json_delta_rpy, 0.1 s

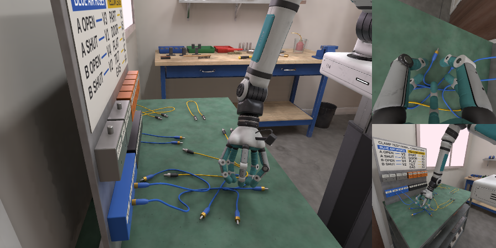R 508 266 83, 13 53 -84, 86 -49 -17, 50, tips 0 -33 146, 31 -10 146, 19 27 146, -20 27 146, -32 -10 147. Base. Camera 662 797 520, 0 -90 -45, -100 -1 1

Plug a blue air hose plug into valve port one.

{"arm": {"position": {"x": -7.9, "y": -3.9, "z": 0.2}, "rotation": {"roll": -0.2, "pitch": 0.5, "yaw": -3.8}}}
